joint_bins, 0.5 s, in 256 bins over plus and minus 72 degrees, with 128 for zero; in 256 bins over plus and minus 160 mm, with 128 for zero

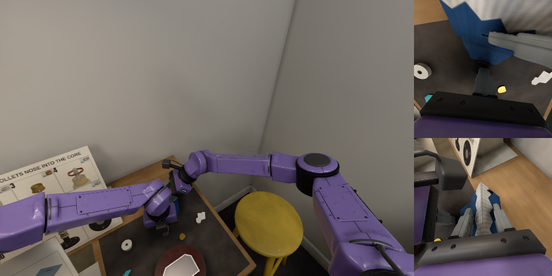R joints 77 37 82 84 108 47 -70, 556 -21 57, 7 72 -69, 100 -9 1, 47. L joints 96 12 60 92 76 73 52, 454 -2 12, 0 0 -100, -9 -100 0, 0. Torso joints 823. Base. Camera 128 -31 669, 72 -28 -64, -36 -93 0

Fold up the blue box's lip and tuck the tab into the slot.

128 128 128 128 128 128 128 125 128 129 128 125 130 128 113 1 128 128 128 128
